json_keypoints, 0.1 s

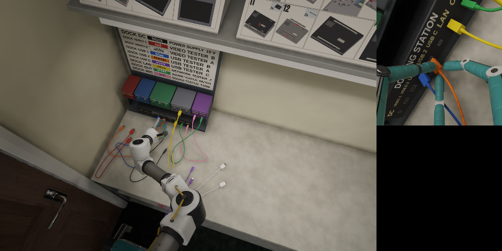R 784 5 49, 80 3 -61, -60 -2 -80, 15, tips 0 -13 199, 12 7 199, -12 8 199. Base. Camera 300 -313 1097, 44 15 -88, 34 -94 1
{"arm": {"points": [688.2, 1.0, 121.5, 794.2, 4.9, 62.7, 773.2, 4.1, 35.1], "thumb": [0.0, -12.6, 199.4], "index": [12.2, 7.4, 199.2], "middle": [-12.3, 7.6, 199.2]}, "base": [0.0, 0.0, 0.000]}

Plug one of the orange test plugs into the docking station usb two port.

{"arm": {"points": [690.8, -0.9, 123.8, 793.6, 4.4, 60.8, 777.4, 4.4, 39.9], "thumb": [0.0, -7.6, 199.4], "index": [8.2, 5.4, 199.2], "middle": [-8.3, 4.6, 199.2]}, "base": [0.0, -0.1, 0.000]}
